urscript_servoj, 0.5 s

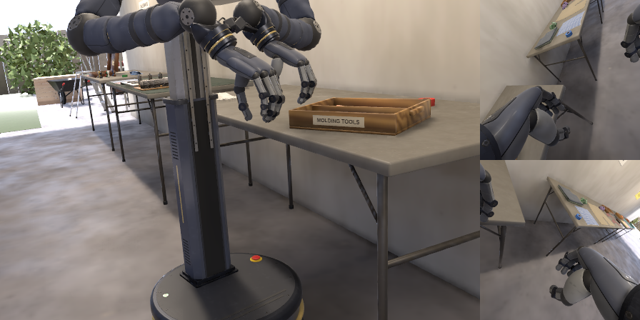R joints 20 34 -28 93 45 -59 -6, 548 -210 946, -2 3 -100, 86 51 0, 32, tips 15 24 124, 21 71 125, 4 70 125, -13 71 122, -27 73 109. L joints 27 1 -66 94 -13 -105 91, 445 -37 948, 1 -3 -100, -86 -50 0, 32, tips 15 -23 124, 21 -70 125, 4 -70 125, -13 -71 121, -27 -73 109. Torso joints 881. Base. Camera 1267 -746 1086, -80 54 -25, 57 82 -8
servoj([0.3527, 0.6001, -0.4950, 1.6287, 0.7873, -1.0305, -0.1043]) # right
rq_move(171) # right
set_thumb([0.015, 0.024, 0.124]) # right
set_index([0.021, 0.071, 0.125]) # right
set_middle([0.004, 0.070, 0.125]) # right
set_ring([-0.013, 0.071, 0.122]) # right
set_little([-0.027, 0.073, 0.109]) # right
servoj([0.4703, 0.0170, -1.1496, 1.6345, -0.2183, -1.8294, 1.5855]) # left
rq_move(170) # left
set_thumb([0.015, -0.023, 0.124]) # left
set_index([0.021, -0.070, 0.125]) # left
set_middle([0.004, -0.070, 0.125]) # left
set_ring([-0.013, -0.071, 0.121]) # left
set_little([-0.027, -0.073, 0.109]) # left
set_torso([0.881])
set_base([0.000, 0.000, 0.0000])

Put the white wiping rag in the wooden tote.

servoj([0.3492, 0.6023, -0.4937, 1.6350, 0.7857, -1.0310, -0.1010]) # right
rq_move(169) # right
set_thumb([0.016, 0.023, 0.124]) # right
servoj([0.4690, 0.0178, -1.1512, 1.6391, -0.2201, -1.8320, 1.5865]) # left
rq_move(168) # left
set_ring([-0.013, -0.070, 0.121]) # left
set_base([-0.050, 0.000, -0.0004])
